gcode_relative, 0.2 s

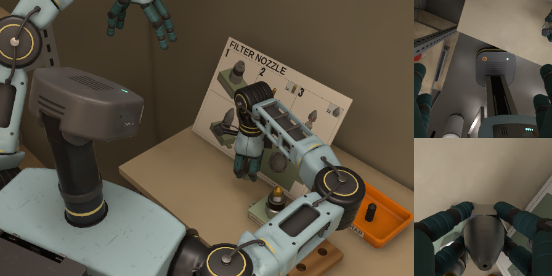R 520 -108 104, 1 1 -100, 99 15 1, 19, tips 19 -16 130, 19 19 131, -19 18 130, -19 -17 130. L 474 142 448, 0 0 -100, 0 -100 0, 112, tips 19 66 131, 19 -66 131, -19 -66 131, -19 66 131. Base. Camera -373 -413 992, 70 33 -64, 43 -90 0

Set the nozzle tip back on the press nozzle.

T1 G91 G1 X-11.3 Y-29.9 Z29.9 A0.1 B0.0 C5.1 S3.9
T2 G91 G1 X0.1 Y-0.3 Z0.0
